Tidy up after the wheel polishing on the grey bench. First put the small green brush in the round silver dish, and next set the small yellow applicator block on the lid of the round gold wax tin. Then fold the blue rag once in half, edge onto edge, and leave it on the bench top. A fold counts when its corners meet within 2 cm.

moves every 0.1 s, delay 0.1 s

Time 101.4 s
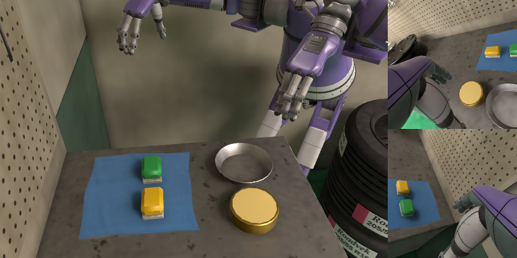C538 R474586451500600500439500420096t515488623i521606624m504606625r487607622e471576533 L557595400500600500560500580096t515512623i521394624m504394625r487393622e640571394

hold
R500504500e499506498 L500503500e496509497
R500511499e499517494 L500511500e490527495
R499520499e498525494 L499520499e487540494
R499525499501500500500e497528495 L499525499501500499500e487543495
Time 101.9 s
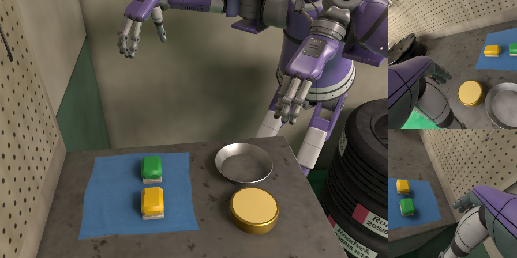C538 R474589451500600500439500420096t515488623i521606624m504606625r487607622e471579532 L557598400500600500561500580096t515512623i521394624m504394625r487393622e638576393

R500521500e498525495 L500522500e489537496
R501515500e498520496 L500516500500500500500e491529497
R500515500e498521497 L500516501e491529497
R500518501e498524497 L500518501e489533497
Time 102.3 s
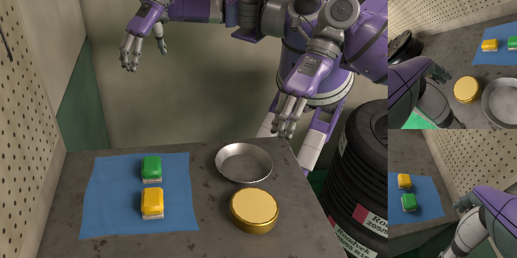C538 R474598451500600501439501420096t515488623i521606624m504606625r487607622e470590530 L557607400500600501561499580096t515512623i521394624m504394625r487393622e633592391

R500517501500500500500e498524496 L500517500499500500500e487534498
R500509500e498518494 L500509500e487526498
R501502500 Le491512499
R501500500500500500500
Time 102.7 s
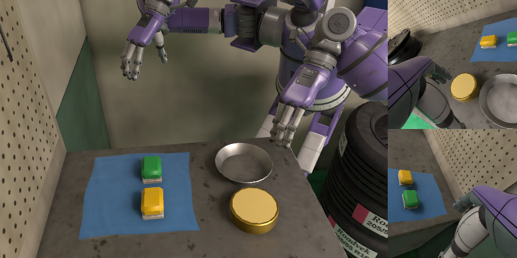C538 R474604451500600500439500420096t515488623i521606624m504606625r487607622e469599528 L557613400500600500561500580096t515512623i521394624m504394625r487393622e628605390

R500499500
hold
L500501500
R500501500 L495502501500501500500t500495501i500505501m500506500r500506500
L486504502500504500500t500489501i500511501m500511500r500511500e497495499
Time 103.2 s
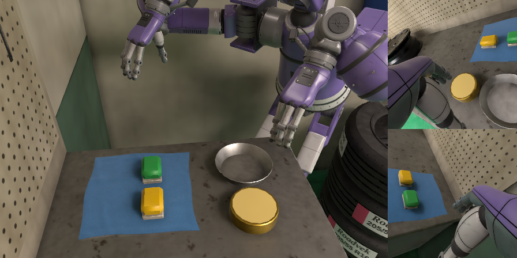C538 R474603451500600500439500420096t515488623i521606624m504606625r487607622e469600528 L557612400500600500561500580096t515512623i521394624m504394625r487393622e628606390

L474508502500507500500t500489501i500512501m500512500r500512500e494489499
L462510503500510500500t500487500i500512500m500512500r500512500e489484499
L454513504500513501500t500495501i500502500m500501500r500506500e479489501
L450514505500514501500t500482500i500509500m500505500r500505500e472498502
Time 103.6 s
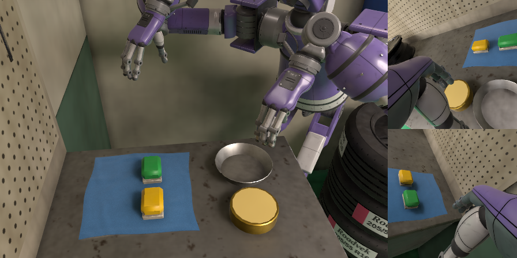C538 R474604451500600500439500420096t515488623i521606624m504606625r487607622e469600528 L549615400501600500566500575080t515501624i521406626m504405625r488405622e624602390

L449514505500514501500t500497500i500503500m500504500
L448514505500514501500t500490500i500506500m500504500r500502500
L449515504500514501500t500506500i500499500m500502500
L450515504500514501500
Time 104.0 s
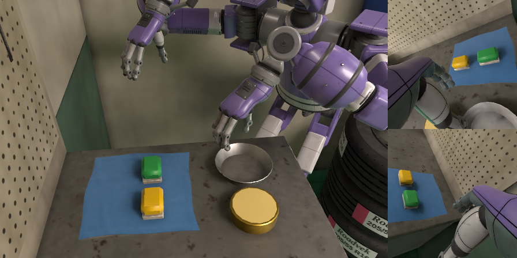C538 R474604451500600500439500420096t515488623i521606624m504606625r487607622e469600528 L525621402501600500582499558061t515489625i521414626m504412625r488412622e610602391

L449514505500514501500t500506499
L448515505500514501500
L448515505500514501500e463503517
L448515505500513501500e463501520
